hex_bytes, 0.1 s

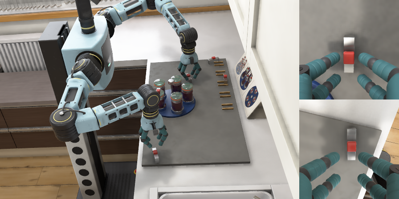R -75 982 1054, 0 100 0, -98 1 -19, 25, tips 19 -21 131, 19 21 131, -19 21 131, -19 -21 131. L 106 1010 1548, 0 100 0, 96 0 26, 25, tips 18 21 131, 19 -21 131, -19 -20 131, -19 21 131. Base. Camera 1064, -6 59 80, 100 9 0

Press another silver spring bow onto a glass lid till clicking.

800800800800800800C5D800800800800800800800800800800800800800800800800800800C5F800800800800800800800800800800800800800800800
